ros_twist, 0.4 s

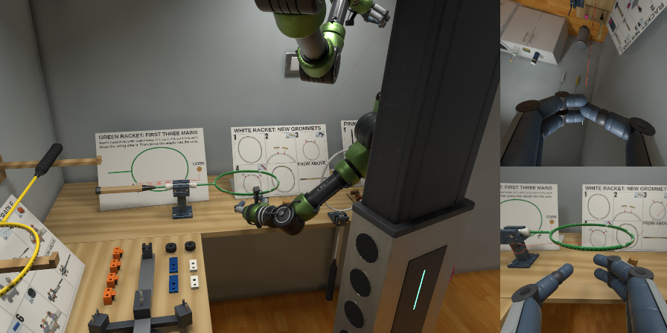R 417 99 910, 92 -30 -24, -28 -95 10, 29, tips 0 -24 145, 12 22 146, -12 22 146. L 449 -434 1475, -29 -79 -54, 96 -25 -14, 0, tips 0 5 128, 12 -5 130, -12 -4 130. Base. Camera -555 660 1561, 79 -45 -42, -49 -87 3

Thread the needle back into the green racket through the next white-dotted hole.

right_twist: {linear: {x: 0.000, y: 0.000, z: 0.000}, angular: {x: 0.00, y: 0.00, z: 0.00}}
right_gripper: {position: 0.029}
right_thumb: {thumb_x: 0.000, thumb_y: 0.000, thumb_z: 0.000}
right_index: {index_x: 0.000, index_y: 0.000, index_z: 0.000}
right_middle: {middle_x: 0.000, middle_y: 0.000, middle_z: 0.000}
left_twist: {linear: {x: 0.000, y: 0.000, z: 0.000}, angular: {x: 0.00, y: 0.00, z: 0.00}}
left_gripper: {position: 0.000}
left_thumb: {thumb_x: 0.000, thumb_y: 0.000, thumb_z: 0.000}
left_index: {index_x: 0.000, index_y: 0.000, index_z: 0.000}
left_middle: {middle_x: 0.000, middle_y: 0.000, middle_z: 0.000}
cmd_vel: {linear: {x: 0.000, y: 0.000}, angular: {z: 0.000}}
